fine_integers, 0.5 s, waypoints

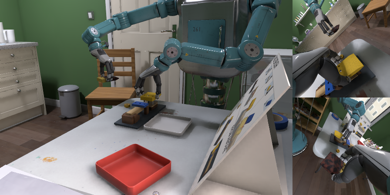R 504 -313 852, 0 0 -100, 17 98 0, 51, tips 15 12 124, 21 78 125, 4 78 125. L 484 -52 809, 0 0 -100, -30 95 0, 51, tips 15 -13 124, 21 -79 126, 4 -80 125. Base. Camera 1188 586 1098, -70 -65 -30, -68 73 -2
50405,-31253,85185,2755,31285,40,5066,1479,1249,12443,2127,7806,12547,366,7825,12496,48422,-5230,80853,4753,-31050,-11,5107,1465,-1319,12433,2094,-7878,12559,369,-7975,12547,0,0,0

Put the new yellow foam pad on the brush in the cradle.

50387,-31271,85173,2757,31314,-81,3625,1609,3246,12140,2116,6724,12394,376,7031,12304,48424,-5241,79803,4511,-31091,-13,3673,1619,-3009,12225,2032,-6830,12433,392,-7334,12436,0,0,0
